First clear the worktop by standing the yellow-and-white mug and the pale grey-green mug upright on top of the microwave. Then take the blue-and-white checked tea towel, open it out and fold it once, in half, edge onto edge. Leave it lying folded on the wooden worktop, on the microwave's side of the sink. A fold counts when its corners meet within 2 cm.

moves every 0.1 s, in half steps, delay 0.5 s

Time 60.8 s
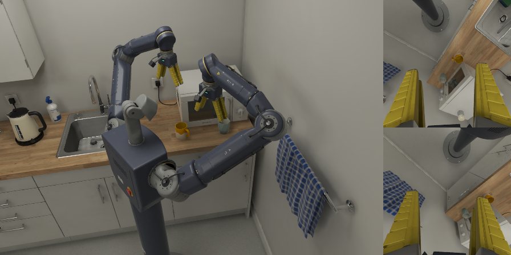C537 R511693525500600500426500568110e562664462 L460688596500600500426500567110e394667637

hold
L501506503500496500500
L503518506503492499500e496504502
L505538515505484499500e490510506
L508558523507474499500e493522512
L512578532510464499500
L516592537512456500500
L515598538514454499500
L514600540514452499500
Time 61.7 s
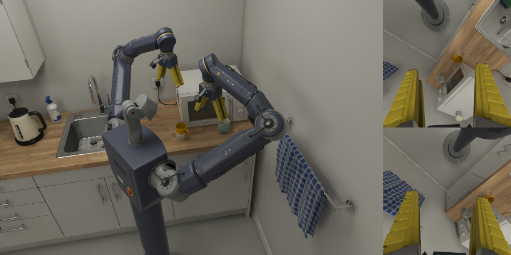C537 R511693525500600500426500568110e562664462 L460690597500600501423500564110e394668638

L514600540513452498500
L517602539513454498500
L517600539514454499500
L515600538514454499500
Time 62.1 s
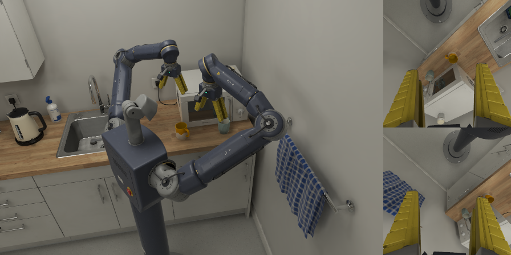C537 R510693525500600500426500568110e562664462 L463707604499600509409496541110e394675641

L515600538515454497500e524560518
L514600540515452497500
L515600538514454499500
L515600538513456498500
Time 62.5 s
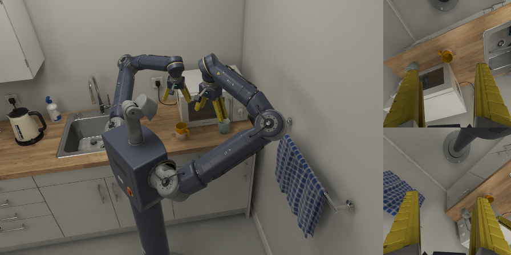C537 R511693525500600500426500568110e562664462 L466729612495598517400494507110e397686646

L510598535513460498500
L505594532510468499500
L500590528505480499500
L495586525504490498500
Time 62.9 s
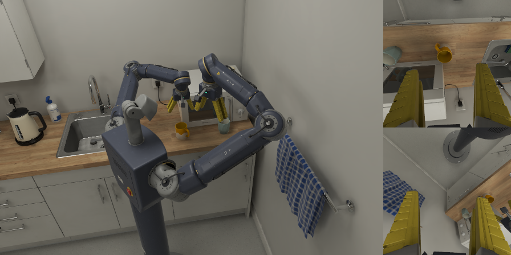C537 R510693525500600500426500568110e562664462 L469750621488596525404495472110e402698650

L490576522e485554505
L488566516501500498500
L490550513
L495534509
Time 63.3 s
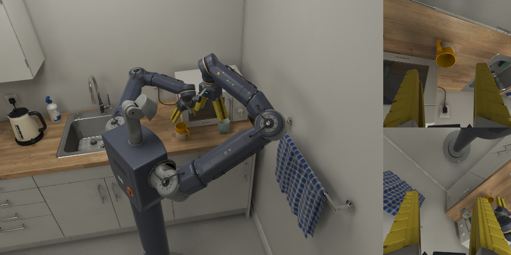C537 R511693525500600500426500568110e562664462 L471770628481594528415499447110e406709652

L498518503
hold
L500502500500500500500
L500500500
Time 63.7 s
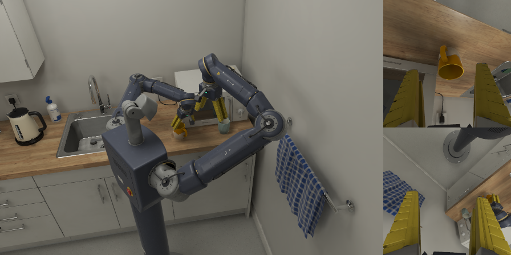C537 R511693525500600500426500568110e562664462 L469784632481594528417500445110e404720653

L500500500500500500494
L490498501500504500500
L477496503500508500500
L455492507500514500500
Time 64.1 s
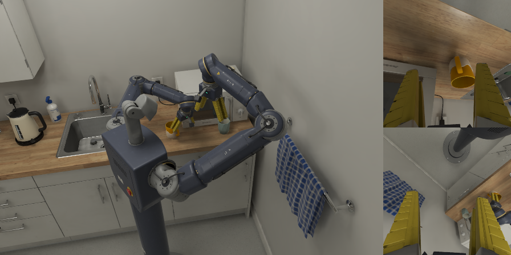C537 R510693525500600500426500568110e562664462 L468789633481594528417500445110e403723654

L435492514500522500500
L433504517500522500500
L446520518500516500500
L467538518
L480552519499504502500
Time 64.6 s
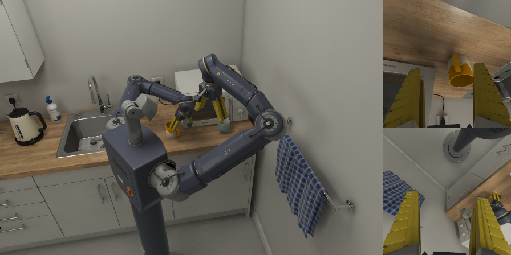C537 R511693525500600500426500568110e562664462 L465789633482594529415500448104e400723654

L489556519
L495552518500500500464
L495538513
L495522509
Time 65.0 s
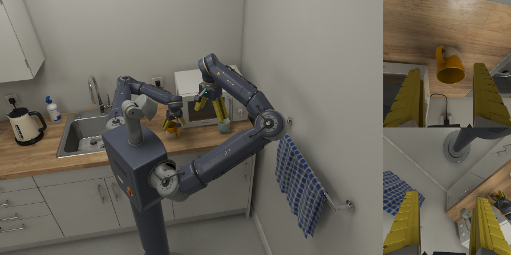C537 R511693525500600500426500568110e562664462 L453791637487594531408500460104e384722653

L498508503
hold
hold
hold
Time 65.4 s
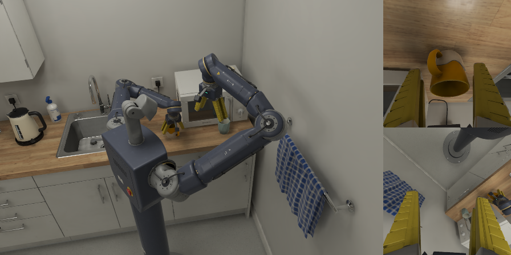C537 R510693525500600500426500568110e562664462 L451802640486594531408499461104e380728653

hold
L500498500
L500488500
L500474500
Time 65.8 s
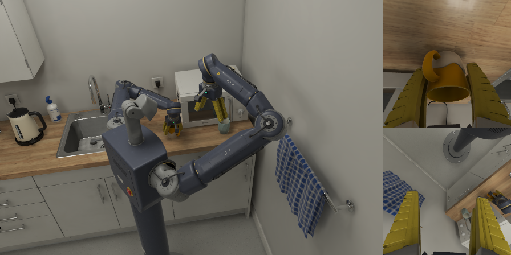C537 R511693525500600500426500568110e562664462 L450804641486594531408500461076e380729652

L503450499500502500500
L504428500502506501500
L503408502502510501500
L502398504500512500500
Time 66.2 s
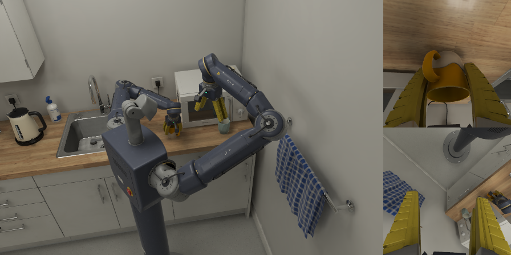C537 R511693525500600500426500568110e562664462 L450804641486594531408500461073e380729652

L502392504500514500500
L505392503500516500500
L505392503502516501500
L505392503501516503500
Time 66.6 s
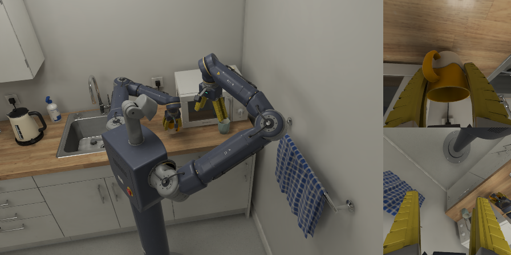C537 R511693525500600500426500568110e562664462 L451792641488594532407500464073e379724652

L505390503501516503500
L506392506500516500500
L509398512500516500500
L516406521500516500500
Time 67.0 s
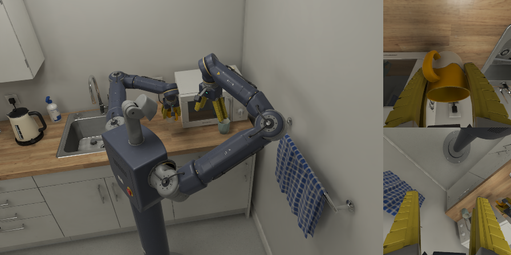C537 R511693525500600500426500568110e562664462 L451769642492594533403501474073e375714651

L527416538502516501500
L535428552502516501500
L544444569502516501500
L552460578502516501500
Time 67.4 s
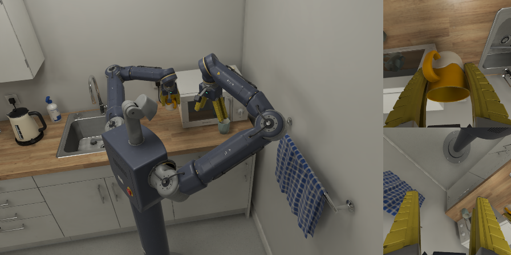C537 R511693525500600500426500568110e562664462 L452746643496594534401501486073e374702649

L555476584503512499500
L558488588503510499500e544502507
L557500590501510498500
L559506591501510498500
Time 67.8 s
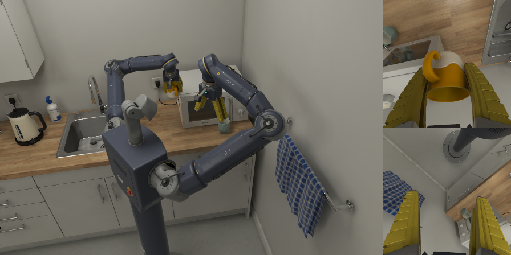C537 R510693525500600500427500568110e562664462 L457731650499594534400500496073e375693647

L560508592503510499500
L560510592503510499500
L559512591504508498500
L554512586504508498500
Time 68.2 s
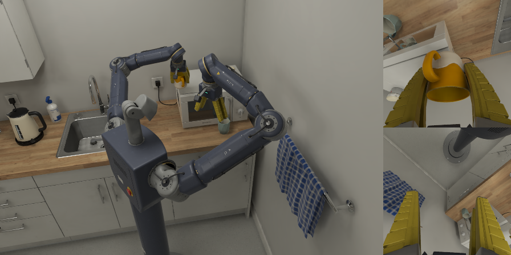C537 R510693525500600500426500568110e562664462 L468725667502594534400499506073e384690647

L550518574
L542526563503504499500
L531530547
L520530534503502499500
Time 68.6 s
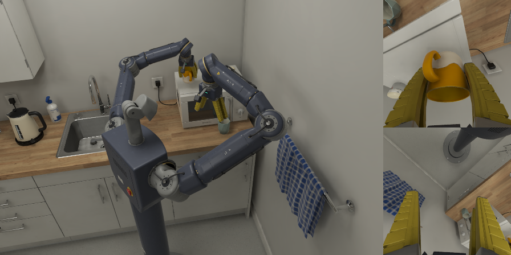C537 R511693525500600500426500568110e562663462 L482726689504594533401500514073e397691648

L514526520
L507518511
L504508505
hold
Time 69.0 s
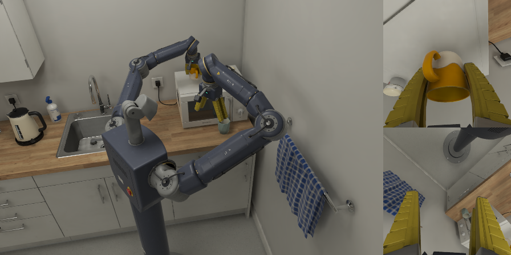C537 R511693525500600500426500568110e562663462 L491730704506594533402500518073e411693648

hold
hold
L498502499
L500506500
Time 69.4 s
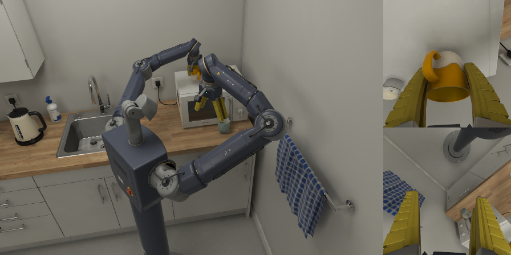C537 R511693525500600500426500568110e562664462 L494735707506594534402500518073e415696648

L500508500
L500510500
L500510500
L500510500
L500500500
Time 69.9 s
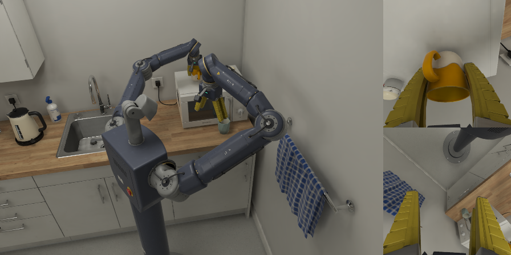C537 R511693525500600500426500568110e562664462 L494735707506594534402500518073e415696648

hold
hold
hold
hold
hold
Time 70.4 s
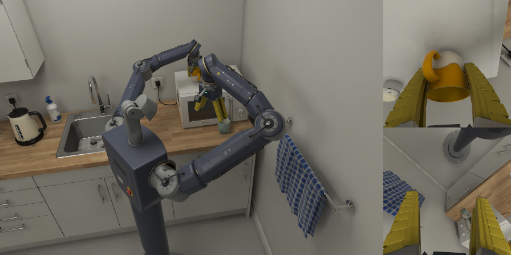C537 R510693525500600500426500568110e562664462 L494736707506594534402500518073e415697648

L500500500500500500522
hold
hold
hold
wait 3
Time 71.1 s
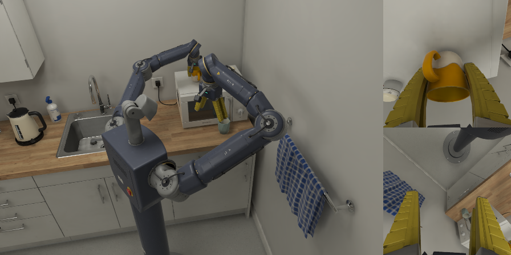C537 R511693525500600500426500568110e562664462 L494736707506594534402500518073e415697648

hold
hold
L498496499
L499488497
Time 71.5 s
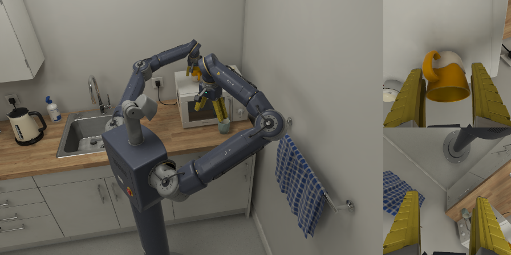C537 R511693525500600500426500568110e562664462 L494736707506594534402500518098e415697648

L499470490
L498450483
L497430473
L498422462500500500512
L505436450502502501500
L512460438503502499500
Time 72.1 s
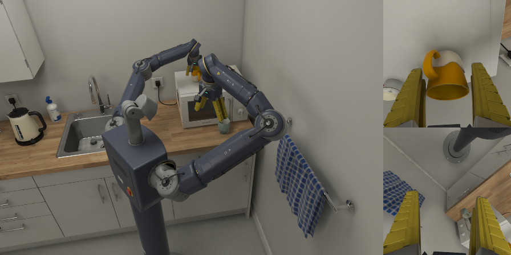C537 R510693525500600500426500568110e562664462 L494735707506594534402500518098e415696648

L520492424503502499500
L527516412503504499500
L533530406503504499500
L534534404503504499500e509516505
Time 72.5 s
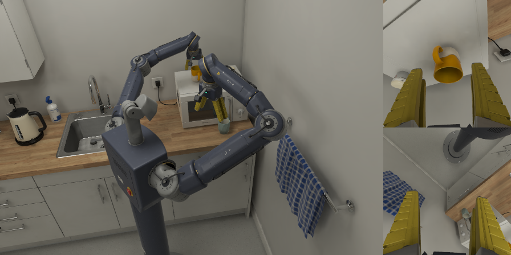C537 R511693525500600500426500568110e562664462 L493720701507594534402500519098e414688646

L535536402503504499500
L537538403503504499500
L536538401504504498500
L535538402503506499500
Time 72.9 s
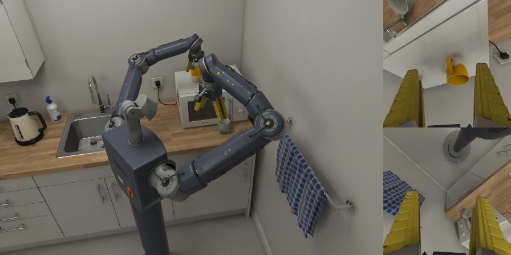C537 R510693525500600500426500568110e562664462 L498719684508593537402500521110e412685645

L535542410503506499500
L539548416503504499500
L540562430503504499500
L541572445504504498500e551542499
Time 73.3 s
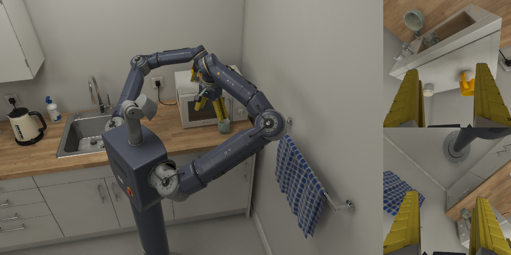C537 R510693525500600500426500568110e562664462 L506727664510591540403500523110e414687645

L544584456504506498500e553552500
L546590464504506498500e552554497
L546592468505504499500e554554494
L544594472505504499500
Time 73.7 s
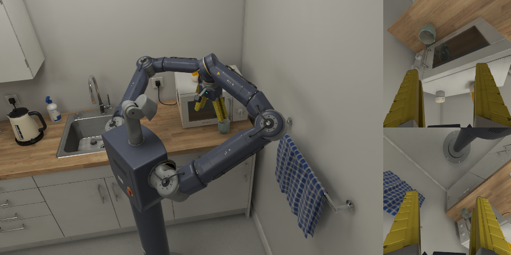C537 R511693525500600500426500568110e562664462 L512735647512590542404500526110e423689644

L538592482503504499500
L532586495501504498500
L525582509501502498500
L519580520
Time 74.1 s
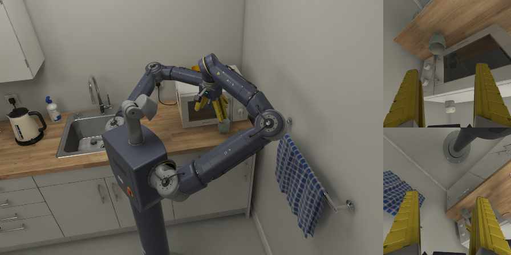C537 R511693525500600500426500568110e562664462 L523754636514588545405500530110e434698644

L511570525e504532500
L508558526501502498500
L506540517
L503528511
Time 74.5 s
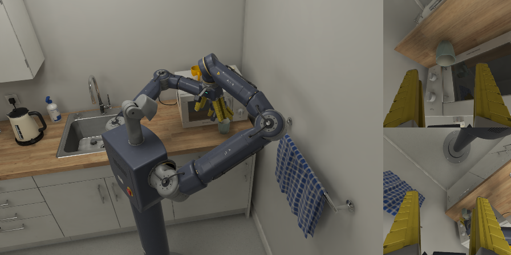C537 R510693525500600500426500568110e562664462 L530771633515587547405500532110e443710642

hold
L501502503
hold
hold
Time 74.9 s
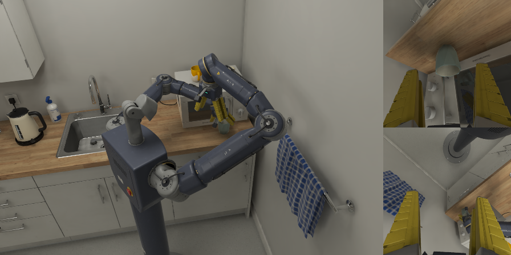C537 R510693525500600500426500568110e562664462 L533785638516587548405500532110e446717642

L500510504
L503520511
L508538518
L509548524
L508552526
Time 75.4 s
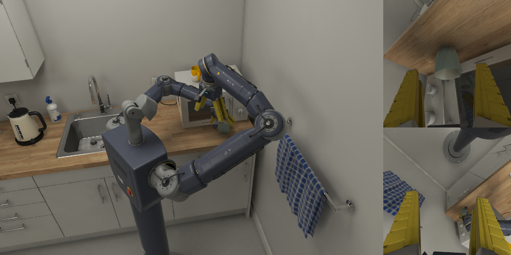C537 R511693525500600500426500568110e562664462 L533789639516586548405500533110e445720642

L508548526500500500460
L508534518498500499460
L503520511498500499460
L501506505
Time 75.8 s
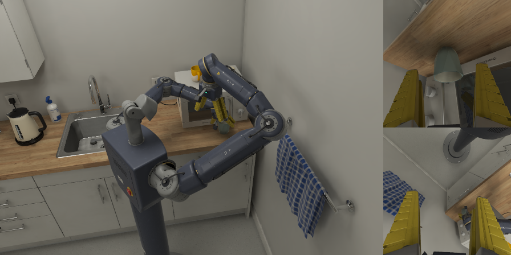C537 R510693525500600500426500568110e562664462 L534793641516586547405500533110e446723642

L500502500500500500467
hold
hold
L500500500
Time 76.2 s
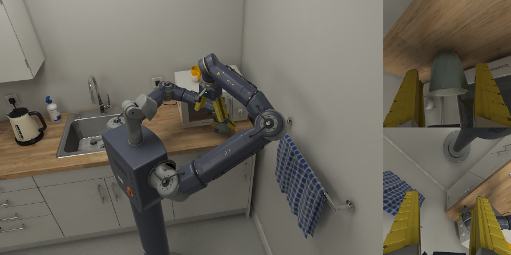C537 R511693525500600500426500568110e562664462 L536803646516587547405500532109e447729642

hold
hold
L500496496
L499488490
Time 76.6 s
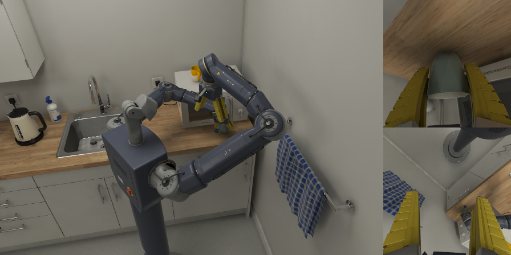C537 R511693525500600500426500568110e562664462 L536804647516587547405500532075e446730642

L499474481
L500458475
L502436471
L503416474e501448498
L499402486e496442500
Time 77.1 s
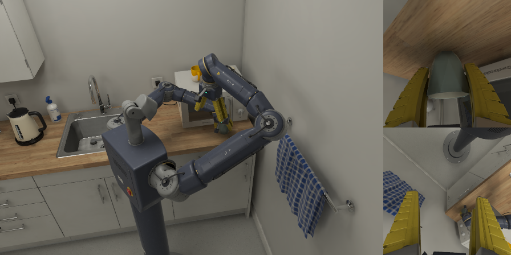C537 R511693525500600500426500568110e562664462 L536804647516587547405500532074e446730642

L498394496
L498390503
L500388504
L501388507
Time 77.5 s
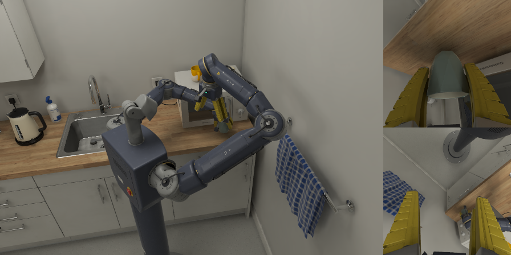C537 R511693525500600500427500568110e562664462 L536796642516587547405500532074e447724642

L501388507e493434489
L498390508e491440488
L498392512
L498398524
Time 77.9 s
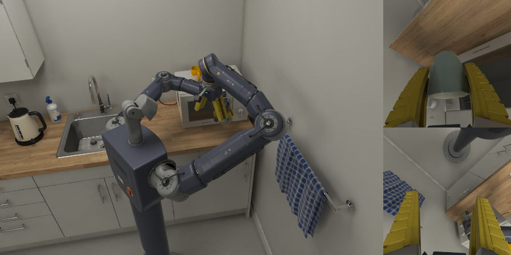C537 R511693525500600500426500568110e562664462 L535774641516587547405500533074e445711641

L499406538
L496422560
L496440576503500499500
L496462592503502499500
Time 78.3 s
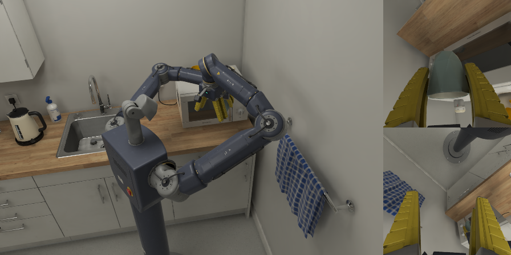C537 R511693525500600500426500568110e562664462 L535751642516587547405500532074e443697639

L495480601
L495496605503502499500
L495508605503504499500e498530512
L497518595
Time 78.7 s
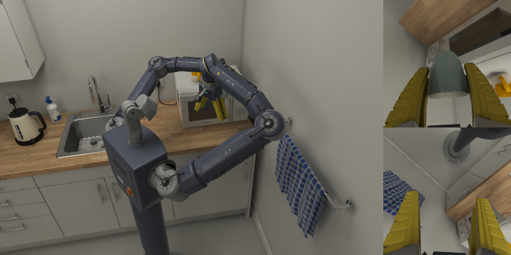C537 R511693525500600500426500568110e562664462 L535733648516587546405500533074e440686637

L496526580503502499500
L497530558
L498532540
L499526522
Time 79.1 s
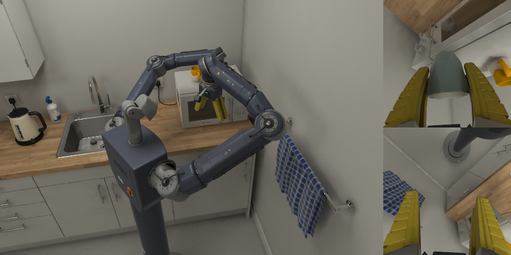C537 R510693525500600500426500568110e562664462 L534726670517587546406500534074e439686638

L500518512
hold
L500502500
hold
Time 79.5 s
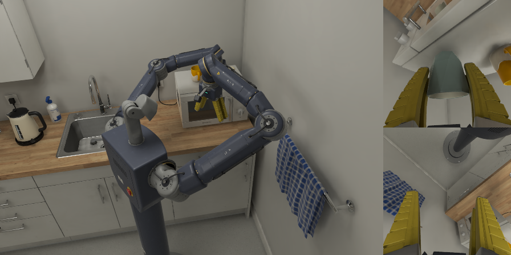C537 R510693525500600500426500568110e562664462 L533731687517587547406500535074e439692640

hold
L500500500
L500504500
L500508500
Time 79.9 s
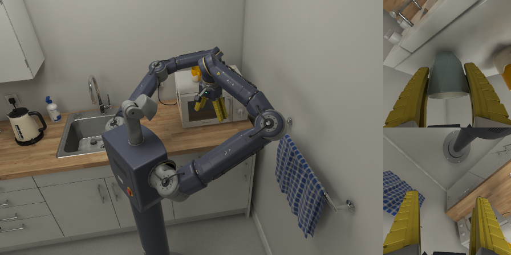C537 R510693525500600500426500568110e562664462 L532735691518586547406500535074e440695640

L500510500
L500510500
L500508500
L500512500
L500500500
